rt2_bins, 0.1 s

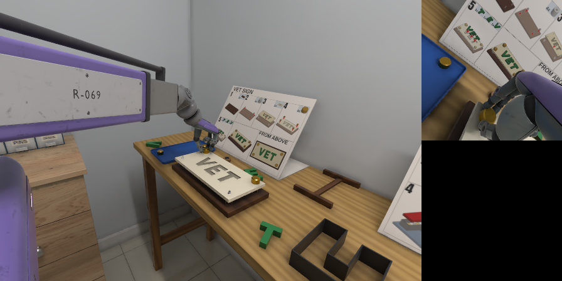R 651 374 66, 0 0 -100, 99 -11 0, 17, tips 15 31 121, 24 62 123, 7 64 123, -8 29 70, -16 30 61. Base. Camera 186 -230 391, 59 73 -36, 78 -62 2

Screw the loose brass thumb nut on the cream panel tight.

0 128 128 128 129 127 88 251 127 122 131 128 131 129 128 131 129 128 128 127 128 128 128 128 128 128
